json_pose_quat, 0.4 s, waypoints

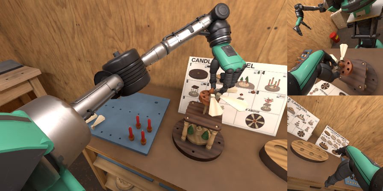R 382 -415 332, 25 0 -97, 97 0 25, 96, tips 15 -12 123, 21 106 124, 4 106 125, -13 107 122, -28 104 102. L 543 84 261, 0 1 -100, 60 80 0, 8, tips 15 -30 124, 15 -64 126, 7 -44 71, -10 -41 62, -22 -39 56. Base. Head 36 32. Camera 108 53 509, 64 50 -58, 59 -80 -5
{"right": {"position": [0.382, -0.415, 0.332], "rotation": [0.092, 0.700, 0.702, 0.089], "gripper": 0.096, "thumb": [0.015, -0.012, 0.123], "index": [0.021, 0.106, 0.124], "middle": [0.004, 0.106, 0.125], "ring": [-0.013, 0.107, 0.122], "little": [-0.028, 0.104, 0.102]}, "left": {"position": [0.543, 0.084, 0.261], "rotation": [0.003, -0.314, -0.950, -0.002], "gripper": 0.008, "thumb": [0.015, -0.030, 0.124], "index": [0.015, -0.064, 0.126], "middle": [0.007, -0.044, 0.071], "ring": [-0.010, -0.041, 0.062], "little": [-0.022, -0.039, 0.056]}, "base": [0.000, 0.000, 0.000], "head": [0.636, 0.557]}

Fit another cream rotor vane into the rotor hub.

{"left": {"position": [0.540, 0.089, 0.283], "rotation": [0.003, -0.309, -0.951, -0.002], "index": [0.015, -0.063, 0.125], "middle": [0.007, -0.044, 0.073], "ring": [-0.010, -0.040, 0.066], "little": [-0.021, -0.039, 0.059]}}
